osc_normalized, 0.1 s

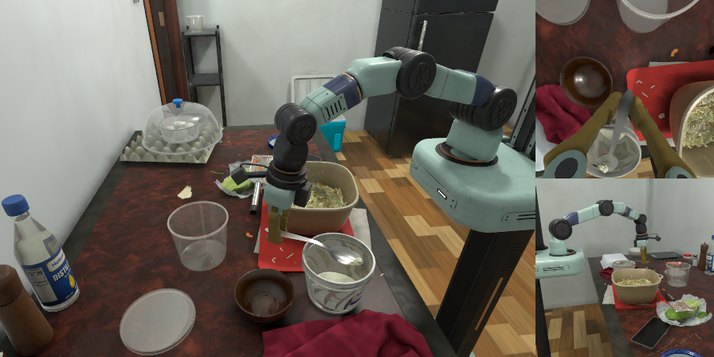R 473 98 868, 12 -3 -99, -47 -88 -3, 11. Camera 534 583 1281, -8 -85 -51, -100 10 -1

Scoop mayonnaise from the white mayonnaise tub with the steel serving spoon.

[0.015, -0.078, 0.041, -0.005, -0.005, -0.108, 1.00]
